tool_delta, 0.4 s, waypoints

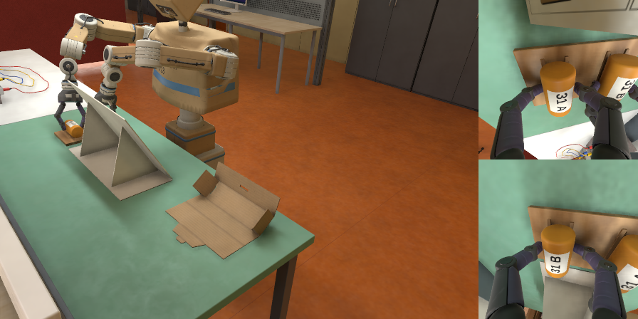R -640 654 1352, 3 94 -34, 73 21 66, 46, tips 0 -31 146, 0 31 147. L -546 655 1410, -33 94 7, -71 -20 -67, 45, tips 0 31 146, 0 -30 147. Base. Camera 695, 3 49 87, 100 -6 0

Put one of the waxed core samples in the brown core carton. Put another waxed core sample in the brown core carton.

R500501500500500500482t500526490i500464485 L500500500500500500481t500473490i500537484 B500500500
